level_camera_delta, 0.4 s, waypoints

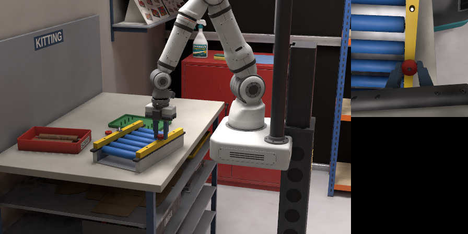R -58 685 1915, 0 100 0, 93 0 -38, 29. Base. Camera 780, 0 30 95, 100 0 0

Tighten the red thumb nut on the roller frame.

R500499500500501501515 B500500500
